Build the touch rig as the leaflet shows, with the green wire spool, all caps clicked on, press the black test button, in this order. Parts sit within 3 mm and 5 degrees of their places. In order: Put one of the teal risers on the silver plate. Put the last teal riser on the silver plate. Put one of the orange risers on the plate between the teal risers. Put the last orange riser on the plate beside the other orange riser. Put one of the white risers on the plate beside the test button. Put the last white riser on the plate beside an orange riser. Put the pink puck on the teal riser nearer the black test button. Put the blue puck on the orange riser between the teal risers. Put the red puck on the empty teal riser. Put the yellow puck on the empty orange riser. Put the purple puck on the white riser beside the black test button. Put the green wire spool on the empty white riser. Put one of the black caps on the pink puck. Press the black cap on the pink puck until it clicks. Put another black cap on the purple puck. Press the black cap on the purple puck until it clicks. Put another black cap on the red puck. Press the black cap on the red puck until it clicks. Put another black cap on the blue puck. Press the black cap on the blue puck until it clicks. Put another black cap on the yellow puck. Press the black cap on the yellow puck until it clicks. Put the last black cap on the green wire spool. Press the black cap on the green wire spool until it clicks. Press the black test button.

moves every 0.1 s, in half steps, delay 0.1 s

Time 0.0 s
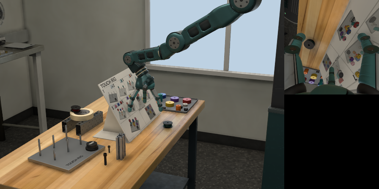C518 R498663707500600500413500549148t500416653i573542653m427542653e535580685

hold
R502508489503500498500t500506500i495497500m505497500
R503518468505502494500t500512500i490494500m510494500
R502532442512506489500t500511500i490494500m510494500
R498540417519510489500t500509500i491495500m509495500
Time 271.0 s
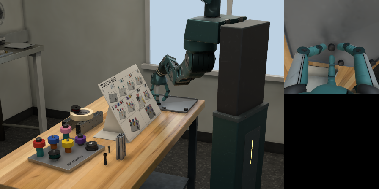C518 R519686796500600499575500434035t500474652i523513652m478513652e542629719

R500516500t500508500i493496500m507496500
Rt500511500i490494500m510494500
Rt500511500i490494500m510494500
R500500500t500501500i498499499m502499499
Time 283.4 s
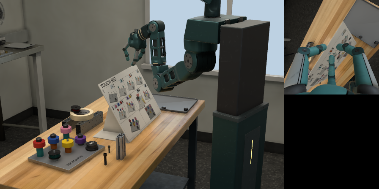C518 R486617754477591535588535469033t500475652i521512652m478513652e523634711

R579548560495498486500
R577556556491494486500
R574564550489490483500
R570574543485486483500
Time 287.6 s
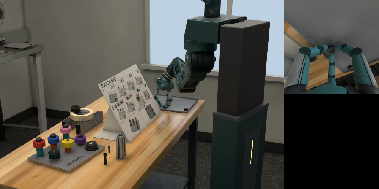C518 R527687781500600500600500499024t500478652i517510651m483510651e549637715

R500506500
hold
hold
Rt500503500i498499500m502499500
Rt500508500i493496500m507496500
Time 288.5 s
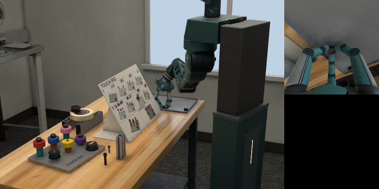C518 R527688781500600500600500499020t500482654i516509654m484509654e549638715

Rt500510494i487492491m514492491
Ri487493493m512493493
Rt500509496
hold
Ri488493494
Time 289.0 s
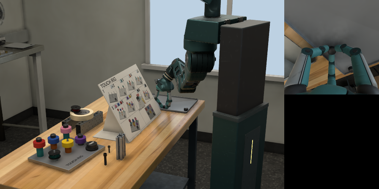C518 R527689781500600500600500499019t500483652i516509651m485509652e549638715

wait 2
R498476500
R498450500502502500500
R496424498506504500500
R490408492508504502500
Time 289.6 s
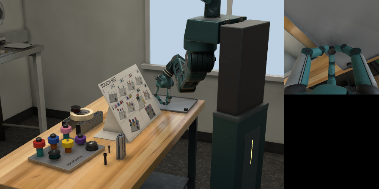C518 R527682781500600501600500498019t500483652i516509651m485509652e549637715

R483396485514506505500
R477396481518510505500
R469400472520512507500
R461404468522512509500
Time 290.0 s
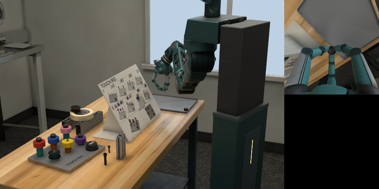C518 R522659778497599513600504492019t500483652i516509651m485509652e547639714

R454410462521510511500
R448414457519510513500
R442422453517510513500
R438428449517508515500
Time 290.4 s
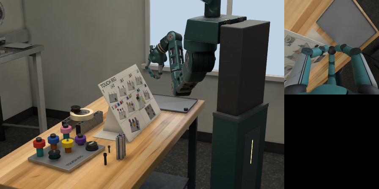C518 R512639770490595529598515486019t500483652i516509651m485509652e542641712

R435434445515504517500
R431440445511502517500
R427448442507500514500
R423454440505500514500
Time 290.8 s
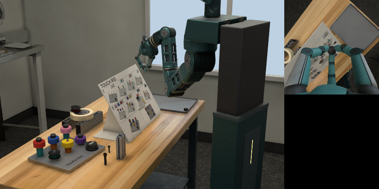C518 R497625758480590540595528485019t500483652i516509651m485509652e534641710

R421460438503498514500
R419464436499496514500i489492494
R419470434497494512500i489492494
R419478434496492510500i489492494
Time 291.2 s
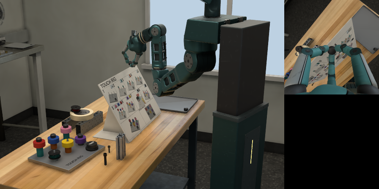C518 R479617744470586540592538487019t500483652i516509651m485509652e521638707

R417484432492492508500i489492494
R417490432490490506500i489492494
R417498430490490502500i489492494
R419504428490490500500i489492494
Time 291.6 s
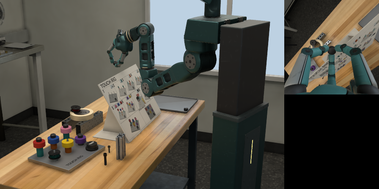C518 R461614729464587533591541491019t500483652i516509651m485508652e508636700

R422510424488490497500i489492494
R424516424486488495500i489491494
R426522422486488491500i489491494
R430526423488488489500i489491494
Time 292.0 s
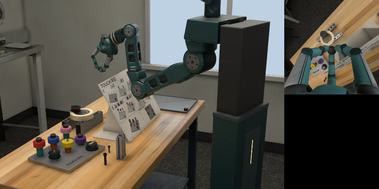C518 R444617713465591522593537494019t500483652i516509651m485508652e496635690

R436532419491486488500t500510495i489491494
R442536417491486488500i489491494
R446540415491484486500i489491494
R450544416491484484500i489491494
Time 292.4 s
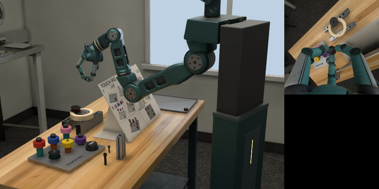C518 R431624694472595512596528501018t500483651i516509652m485508652e488634678

R456548414493484484500i489491494
R462550412495484486500i489491494
R468550410495482486500i489491494
R472552411497482486500i489491494
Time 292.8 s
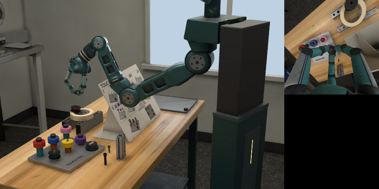C518 R422635675484599504598516512018t500483651i516509652m485508652e484636666

R476556411497480488500i489491494m511494495
R480560411497480488500i489491494
R484562411499480488500i489491494
R488564413500482490500i489490494m511494494
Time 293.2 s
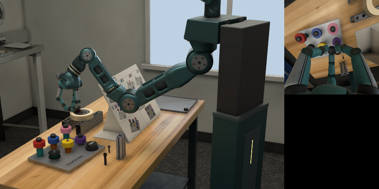C518 R417648655494600500596506527019t500483651i516509652m485509652e483638655

R494570424500482494500i489490494
R497574434498484496500i489490494
R498566458498490496500i489490494
R499550480i489490494
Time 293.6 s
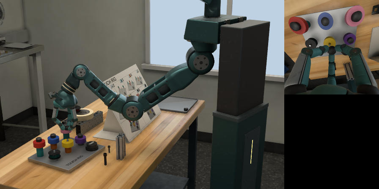C518 R416663639500600500592500538019t500483651i516509652m485508652e485643646

R500526494500498500500i489490494
Ri489490494
Ri489490493
Ri489490493
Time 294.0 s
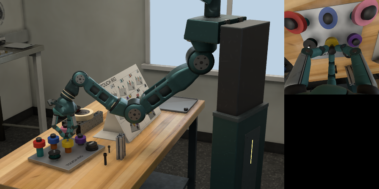C518 R416668638500600500592500540019t500483651i516509652m485508652e487646644

R500500500i488490493
R498506502i489490494m510495495
R498512502t501509496i489490494
R500514500t501509496i489490493
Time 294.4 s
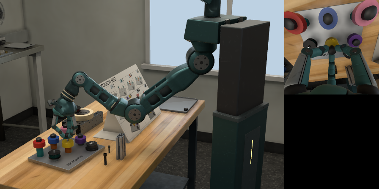C518 R415669638500600500592500540019t500483651i516509652m485508652e487646644

R500516500t500507497i491492495m508496496
R500516500t500502499i497497499m503499499
R500512500t500499500i501500500m499500500
R500506500t500499500i501501500
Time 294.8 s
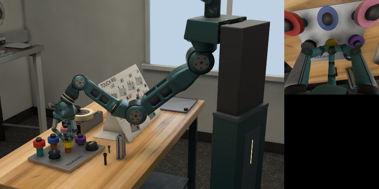C518 R415672638500600500592500540020t500482652i517510652m485509652e488647644

Rt500498500i501501500m499501500
R500492502t500498500i502501500m498501500
R500484502t500502500i498499500m499500500
R500480500t500508500i493496500
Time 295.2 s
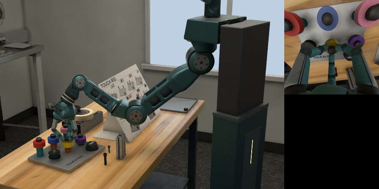C518 R415672638500600500592500540024t500480652i519511652m483510652e489647644

R502482500t500501500i498499499m502499499
R500488500t500504498i493496496m509495497
R500494502t500503500i497498500m503498500
R500498502t500503501i498499501m502499501
